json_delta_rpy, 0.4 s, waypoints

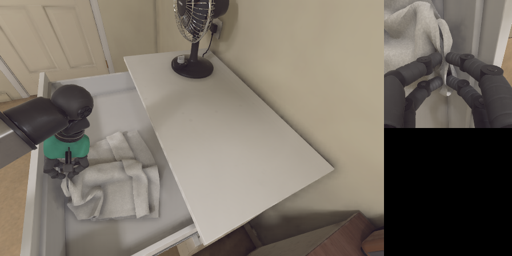R 356 -431 114, 0 41 -91, 0 91 41, 3, tips 18 -14 147, 18 5 147, -18 3 148, -18 -15 146. Camera 13 -608 602, 55 -37 -75, -43 -89 12

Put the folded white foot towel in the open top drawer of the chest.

{"arm": {"position": {"x": 0.0, "y": 0.2, "z": -46.2}, "rotation": {"roll": 1.0, "pitch": 0.0, "yaw": 0.0}, "grip": 0.00, "thumb": {"thumb_x": 0.0, "thumb_y": 8.6, "thumb_z": -3.5}, "index": {"index_x": 0.0, "index_y": -14.1, "index_z": -7.1}, "middle": {"middle_x": 0.0, "middle_y": -16.1, "middle_z": -8.2}, "ring": {"ring_x": 0.0, "ring_y": 14.3, "ring_z": -5.4}}}
